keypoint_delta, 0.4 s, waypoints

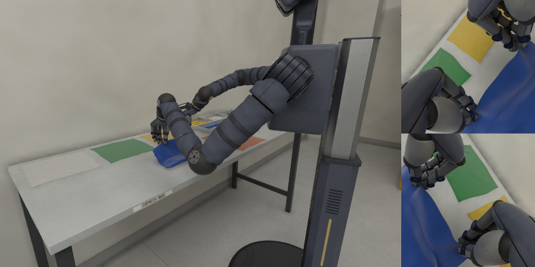R -81 318 1071, 0 100 0, -97 0 24, 0, tips 15 39 125, 20 51 126, 4 48 125, -13 47 122, -28 49 109. L -166 329 974, 0 100 0, 45 0 -90, 0, tips 14 -39 125, 20 -51 126, 3 -47 126, -13 -47 121, -28 -49 110. Base. Camera 1211, 0 29 96, 100 0 0

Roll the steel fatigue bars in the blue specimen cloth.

R512488489504500498495500500t502521491i499489496m500495497r500500500l501501500 L512489489t502480492i500512495m501505497r500500500l500500500
